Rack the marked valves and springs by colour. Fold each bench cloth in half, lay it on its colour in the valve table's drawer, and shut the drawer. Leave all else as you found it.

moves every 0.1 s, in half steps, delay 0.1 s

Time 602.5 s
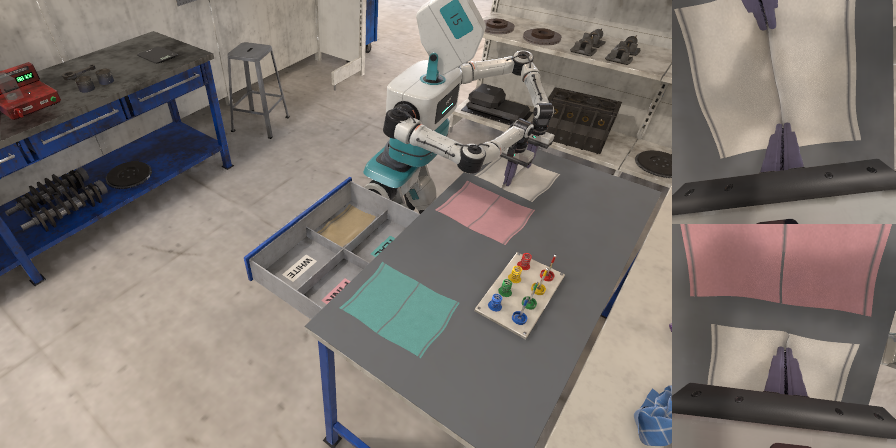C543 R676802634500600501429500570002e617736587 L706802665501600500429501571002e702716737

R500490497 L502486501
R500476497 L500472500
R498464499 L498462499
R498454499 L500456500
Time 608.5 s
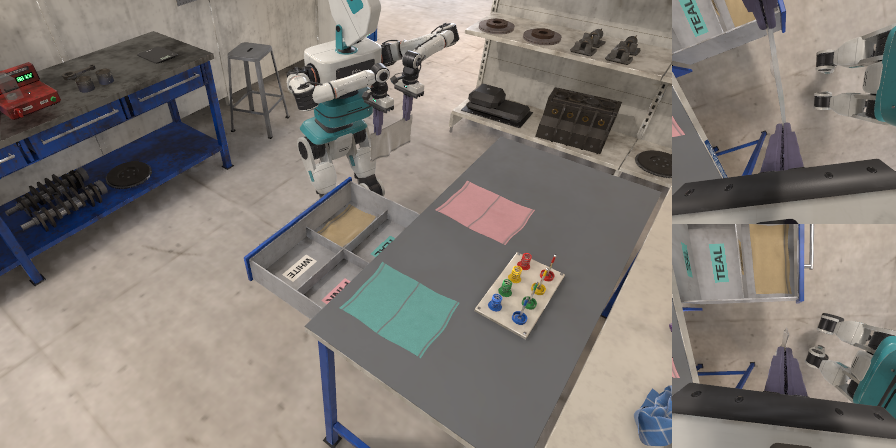C543 R541762675500600500437500577002e469709656 L575762703500600500437500578002e622693761

B501500467
B502500460
L498500499 B503500452
R497500497 B503500446
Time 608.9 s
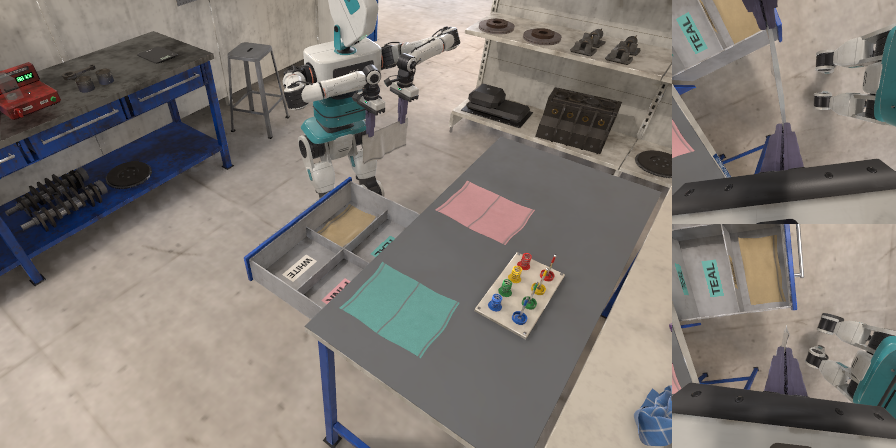C543 R532762671500600500445500583002e458709659 L568762696500600500445500583002e621693749

B503500440
B503499435
B503499431
B504500427
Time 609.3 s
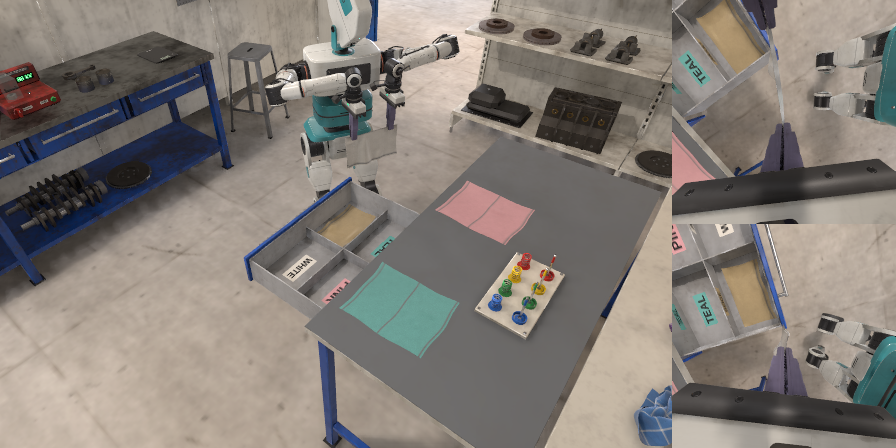C543 R513762666500600500461500592002e439709667 L553762683500600500461500592002e615693726

B504500423
L500500500500502500500 B504500421
R497500500 L500500500 B505500420
B505500419
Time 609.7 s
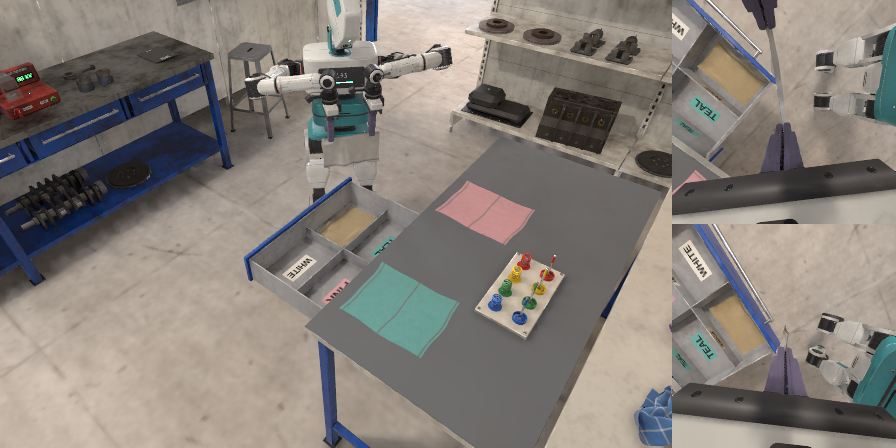C543 R489762665500600500483500599002e417709683 L532762672500600500484500599002e602693699

B504499419
B504499420
B504500421
B504500424
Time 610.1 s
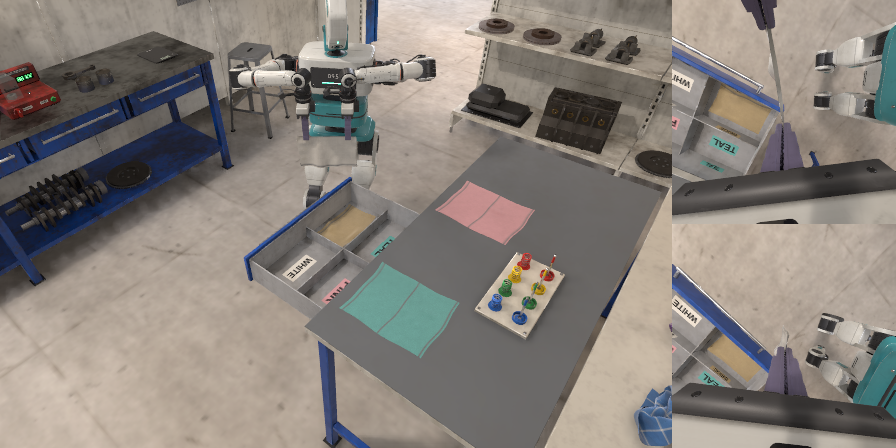C543 R460762670500600500511500599002e394709711 L503762666500600500512500599002e575693669

B504500427
B504500431
B504500435
B503500441
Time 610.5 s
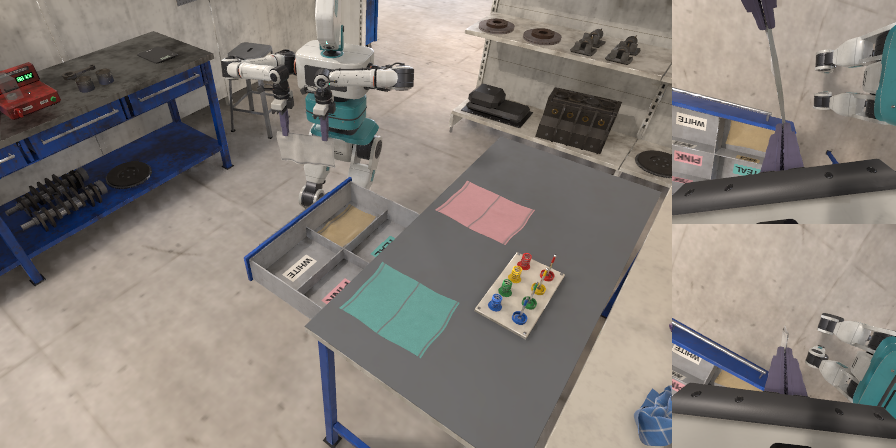C543 R439762680500600500533500594002e384709734 L481762666500600500534500594002e552693654

R500500500 B503500447
B503500453
B502500459
B502500467
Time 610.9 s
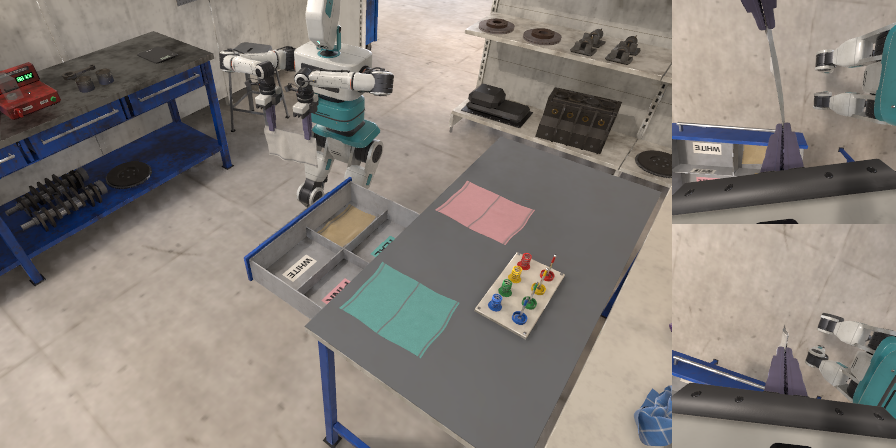C543 R426762690500600500548500588002e381709751 L465762670500600500548500587002e535693647

R502500501 L503500500 B501500475
L504500498 B501500482
R501500498 L504500498500498500500 B501500490
B502500497
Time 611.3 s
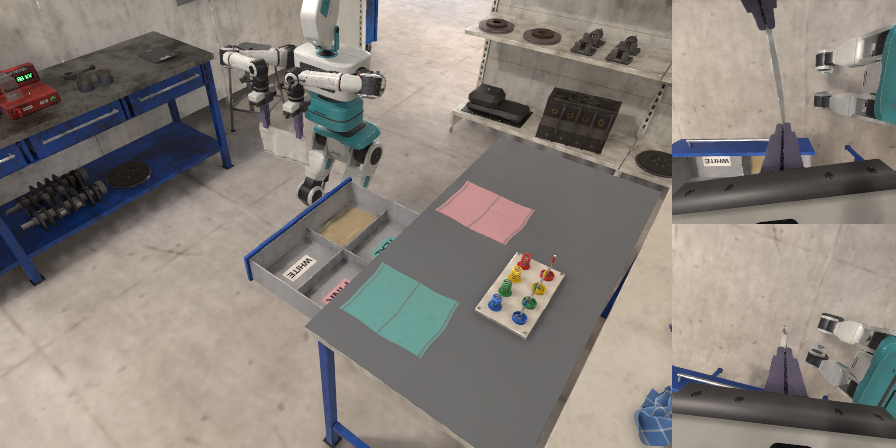C543 R421762695500600500553500585002e380709757 L458762672500600500554500584002e529693645

B506500500
B514500501
B523500500
B531500500
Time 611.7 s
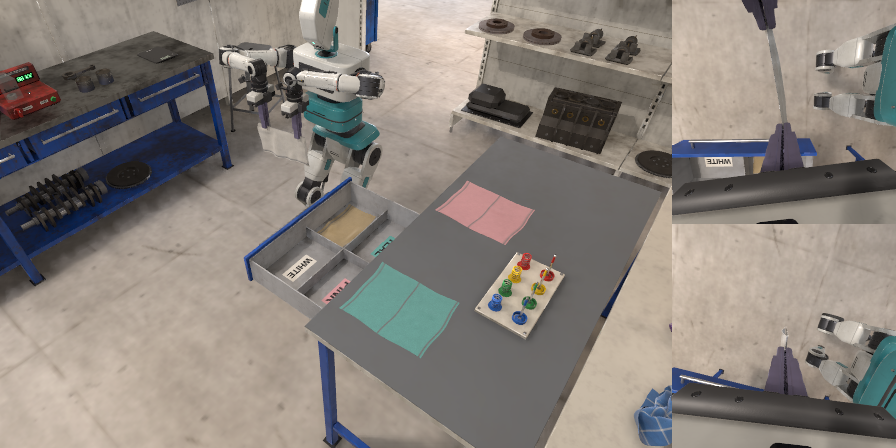C543 R419762692500600499554501584002e376709753 L456762669499600500554500584002e525693640

B538500500
B545500500
B551500500
B556500500
